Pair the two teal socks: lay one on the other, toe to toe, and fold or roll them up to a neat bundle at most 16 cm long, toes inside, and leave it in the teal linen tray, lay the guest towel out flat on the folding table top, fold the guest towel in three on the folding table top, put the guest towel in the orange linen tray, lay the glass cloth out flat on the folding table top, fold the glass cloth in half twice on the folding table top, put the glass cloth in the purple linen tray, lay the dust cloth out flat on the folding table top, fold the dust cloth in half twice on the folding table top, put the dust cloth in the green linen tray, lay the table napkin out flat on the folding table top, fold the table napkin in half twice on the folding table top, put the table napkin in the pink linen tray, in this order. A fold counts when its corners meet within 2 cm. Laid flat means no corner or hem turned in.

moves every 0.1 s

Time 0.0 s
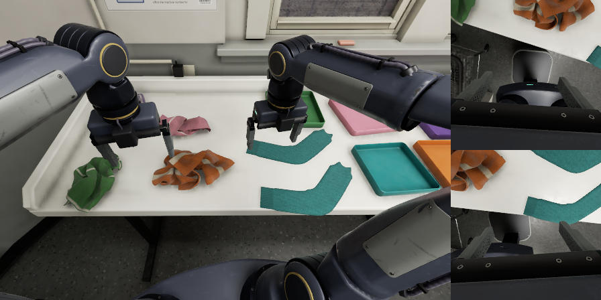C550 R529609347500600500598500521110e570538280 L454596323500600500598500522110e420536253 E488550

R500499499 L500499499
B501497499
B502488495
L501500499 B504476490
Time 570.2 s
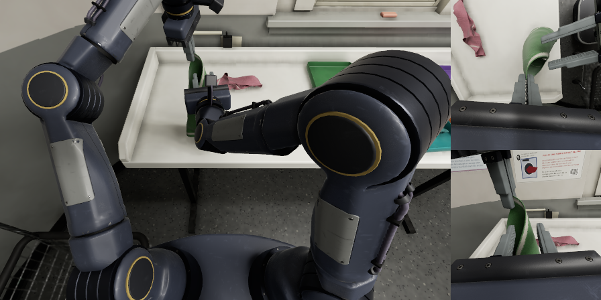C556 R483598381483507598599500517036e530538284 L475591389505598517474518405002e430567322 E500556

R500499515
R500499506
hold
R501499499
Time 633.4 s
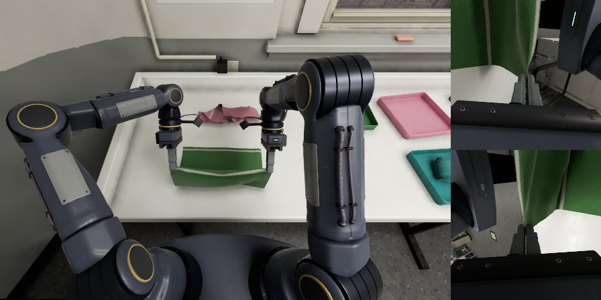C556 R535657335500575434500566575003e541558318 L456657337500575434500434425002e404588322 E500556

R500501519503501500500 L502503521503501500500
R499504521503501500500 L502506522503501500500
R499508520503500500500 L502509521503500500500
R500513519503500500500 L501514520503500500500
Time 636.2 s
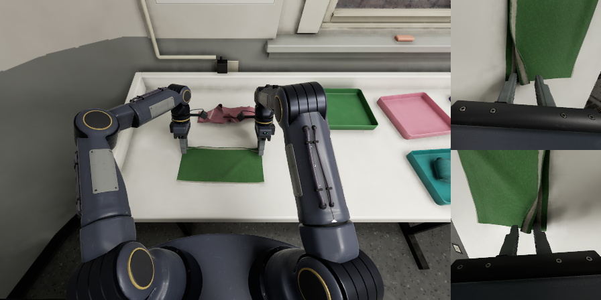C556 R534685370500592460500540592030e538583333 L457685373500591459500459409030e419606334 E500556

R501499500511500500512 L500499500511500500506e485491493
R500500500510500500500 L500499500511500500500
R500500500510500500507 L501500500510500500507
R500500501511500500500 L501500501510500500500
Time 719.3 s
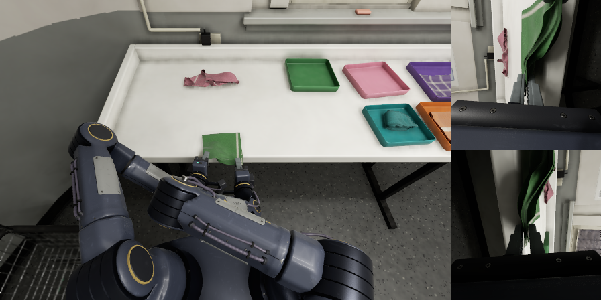C556 R511688363490524596498403524010e473610291 L481679366515531594495595469005e413616332 E500556

R501502500 L501500499
R501503500
R501502500500500500497
R501501500
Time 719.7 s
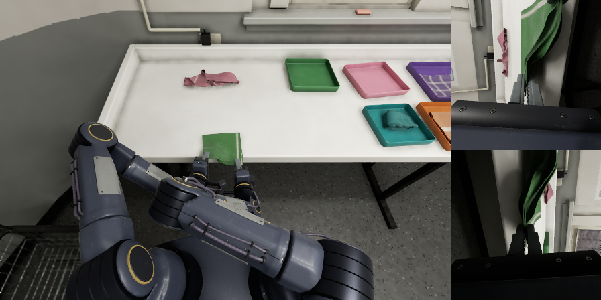C556 R511689363490524597498403524005e473612291 L481679366515531594495595469005e413616332 E500556

R501501499
R501501499
hold
hold
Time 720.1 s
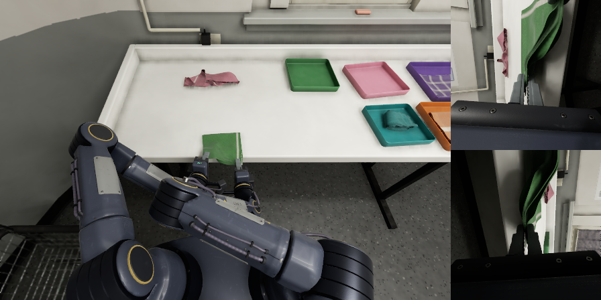C556 R511689363490524597498403523005e473612291 L481679366515531594495595469005e413616332 E500556

hold
R501497499
R501494500
R501490502 L501499501
R501486504 L501498502
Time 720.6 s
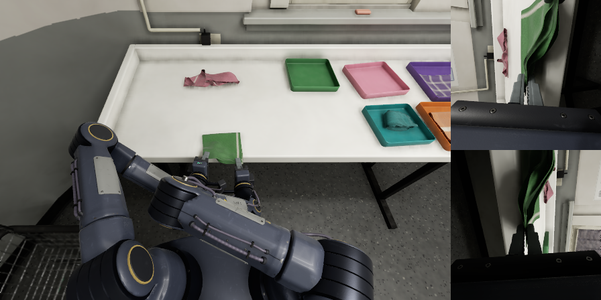C556 R511688364490524597497403524005e473610291 L481679366515531594495595469005e413616332 E500556

R502484506 L501497504
R502483507 L501497505
R502485507 L501497506
R501488505 L501497506
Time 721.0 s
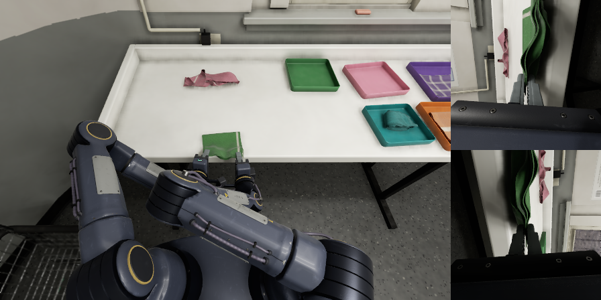C556 R512681367490524597497403524005e474604292 L481679368515531594495595469005e413614332 E500556

R501491504 L501497505
R501494502 L500498503
hold
R501499499
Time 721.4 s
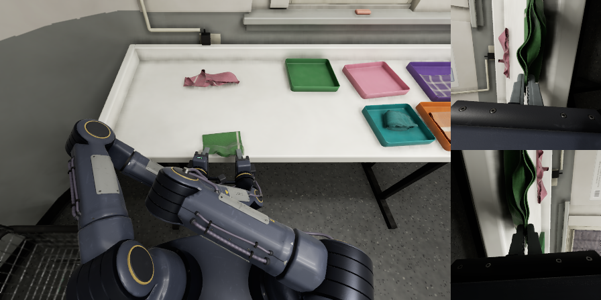C556 R512678368490524597498403524005e475602292 L481678370515531594495595469005e413613332 E500556

L501499499
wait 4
L501499499
hold
hold
R502494503499500500500 L501494502499500500500
R502488507498500500500 L500488505498500501500e496488497
R503482511496500500500 L500482508498500501500
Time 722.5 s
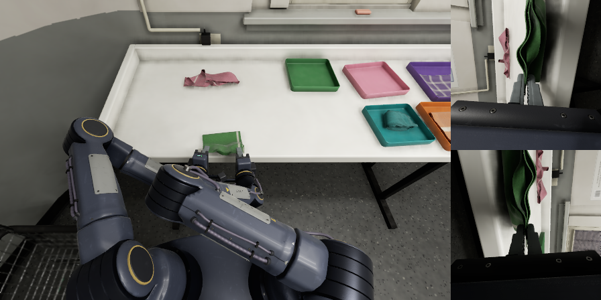C556 R512676370490525596497403525005e475599292 L481676371515533593495595468005e412610331 E500556

R503479513495500500500 L500479511497499501500
R503475515495500500500 L501476513497499500500
R503475515495500500500 L501476513497499500500
R502476514496500500500 L500478513497500501500e496475492
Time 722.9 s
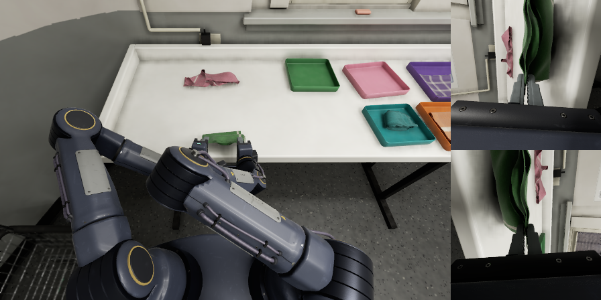C556 R513667376490532594497405532005e480586294 L481667376513536592495593464005e411599329 E500556

R501476514497500500500 L500477514497500501500e496475491
R501475515497500500500 L501476515497500500500e497474490
R501475515497500500500 L502475515497500500500e499474491
R501475515497500500500 L501475515497500501500
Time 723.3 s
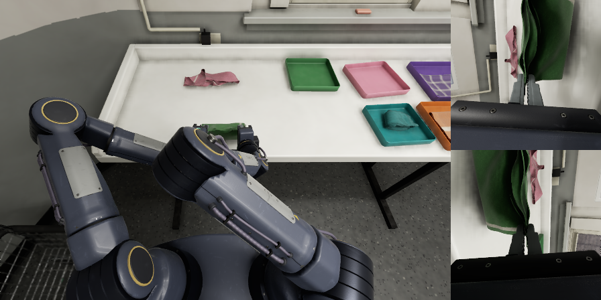C556 R513657382490537592497407537005e487573293 L481657383513541590494591460005e410588325 E500556

R501476514497500499500 L501475515497500501500e506469489
R501475513 L501475514e510466488
R501475512498500500500 L501475512498500500500e509468487
R501474512498500500500 L500474512497500500500e510468486
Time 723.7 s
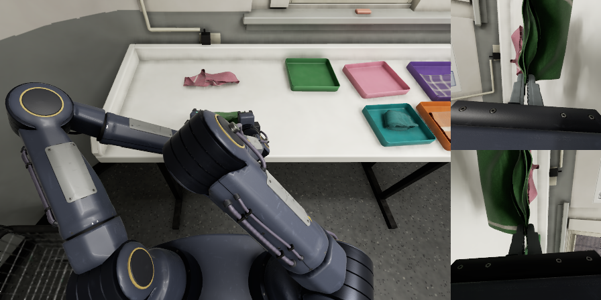C556 R513647388490540591496408540005e494563292 L481647389513543589494590457005e413575321 E500556

R501475512498501500500 L500475512497500501500e511469485
R500474511498500500500 L500474511498500501500e511472485
R501475510498500500500 L500475509498500500500e511475485
R502479507 L501479507e510480488
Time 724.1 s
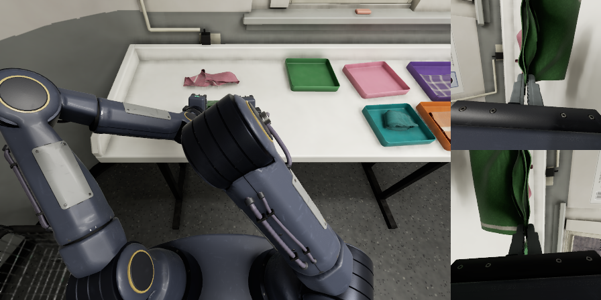C556 R513637393490543590496410543005e501554290 L480637394513547588493588454005e417563314 E500556

R501484505499500500500 L501484505499500500500e509485491
R500491502 L501491502
hold
hold
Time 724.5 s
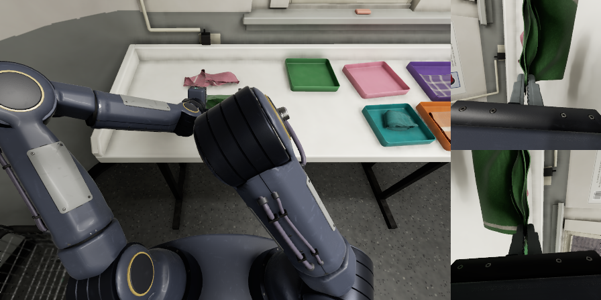C556 R513633395490544589496410543005e504552289 L480633396513547587494588453005e419559312 E500556

hold
hold
hold
hold
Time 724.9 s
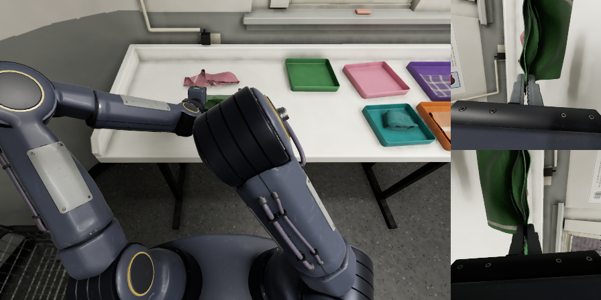C556 R513633395490544589496410543005e504552289 L481633396513547587494588453005e419559312 E500556

hold
hold
hold
hold
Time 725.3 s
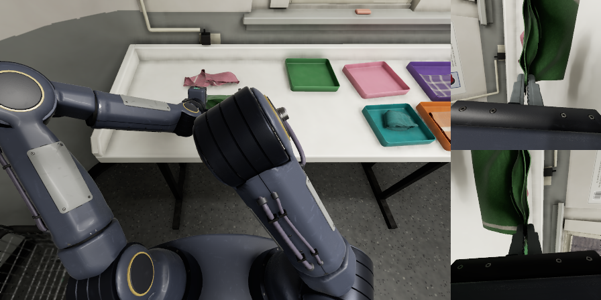C556 R513633395490544589496410543005e504552289 L481633396513547587494588453005e419559312 E500556

hold
hold
hold
B502496500
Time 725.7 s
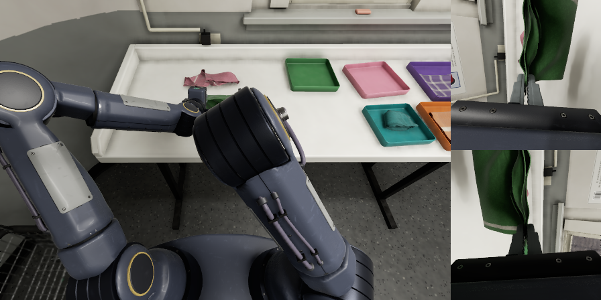C556 R513633395490544589496410543005e504552289 L481633396513547587494588453005e419559312 E500556

B505490500
B509482500
B514475500
B518468500
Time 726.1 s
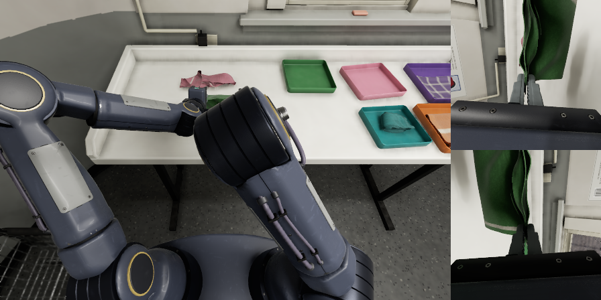C556 R513633395490544589496410543005e507552290 L481633396513547587494588453005e421559313 E500556

B521461500
B523455500
B526450500
B528446500
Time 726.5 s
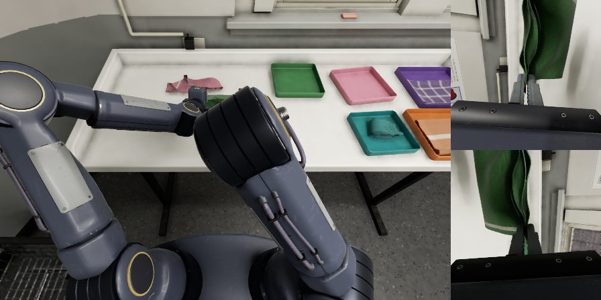C556 R513633395490544589496410543005e507552291 L481633396513547587493588453005e422559313 E500556

B531442501
B533438501
B534435500
B535434500
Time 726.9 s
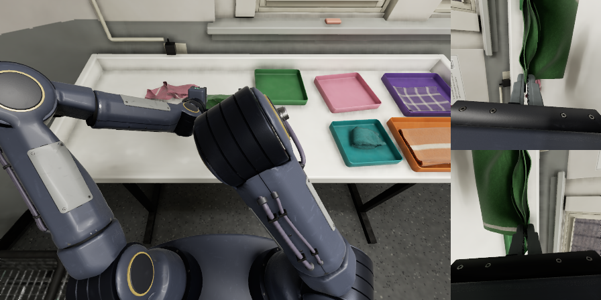C556 R513633395490544589496410543005e508552291 L481633396513547587494588453005e423559314 E500556

B535435500
B535435500
B533437500
B533437500
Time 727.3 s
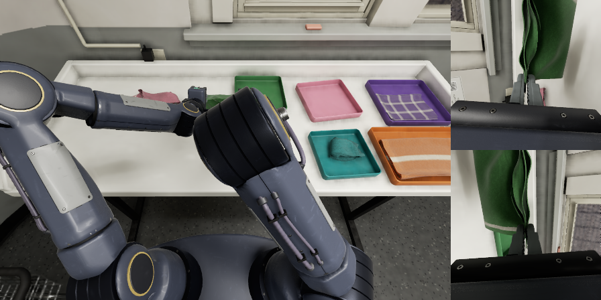C556 R513633395490544589496410543005e505552289 L481633396513547587494588453005e419559312 E500556

B530442500
B529445500
B526451500
B524456500
